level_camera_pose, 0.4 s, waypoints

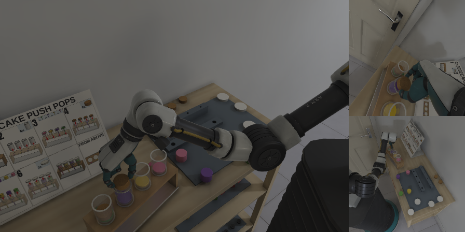R -141 598 437, 1 100 1, -83 1 -55, 24, tips 15 19 124, 15 72 126, 7 45 65, -10 42 58, -22 41 52. Base. Camera 803, 0 65 76, 100 -1 0
R465650359501600501417501445024t500500500i500500500m500500500r500500500l500500500 B500500500

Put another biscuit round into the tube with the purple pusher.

R465651359501600501417501445009t501509499i500490498r501499501l501500500
